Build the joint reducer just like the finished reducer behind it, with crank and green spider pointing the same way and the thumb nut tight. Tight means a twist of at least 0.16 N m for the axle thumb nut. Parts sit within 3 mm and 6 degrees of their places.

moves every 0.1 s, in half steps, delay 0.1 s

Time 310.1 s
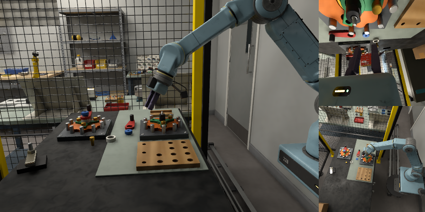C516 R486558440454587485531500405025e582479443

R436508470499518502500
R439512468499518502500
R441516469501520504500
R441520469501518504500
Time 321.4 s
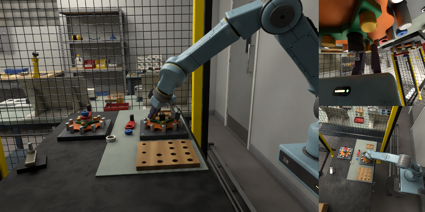C516 R490569453458585532438498422014e577484412

hold
hold
hold
hold
R500500500498500499515
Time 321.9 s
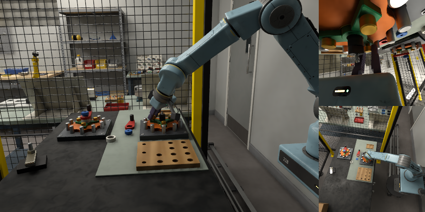C516 R490570453458585531438498422014e577485412

R500500500500500500508
hold
hold
hold
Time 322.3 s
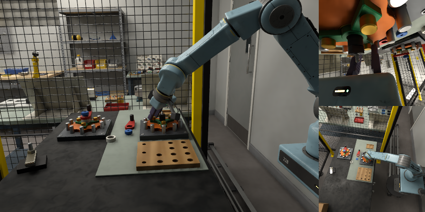C516 R490570453458585531438498422022e577485412

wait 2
R499500497
R499498497
R499494497
R500490500
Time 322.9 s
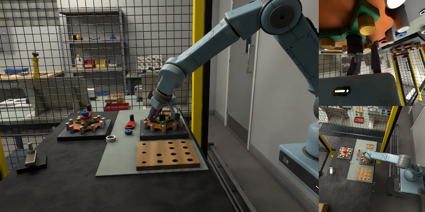C516 R490570452458585531438498422022e577484412

R500480500
R498470499498500499504
R495462496499498497500
R488460492499494497500
